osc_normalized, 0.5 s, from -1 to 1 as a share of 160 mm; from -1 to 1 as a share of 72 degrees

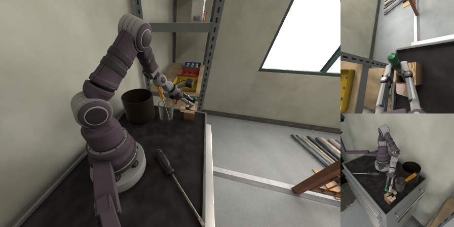R 358 78 1076, 75 -13 -65, -46 -81 -36, 15. Camera 44 -266 1360, 40 68 -61, 86 -51 0

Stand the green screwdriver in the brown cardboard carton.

[0.000, 0.008, -0.042, 0.002, 0.005, 0.000, 1.00]
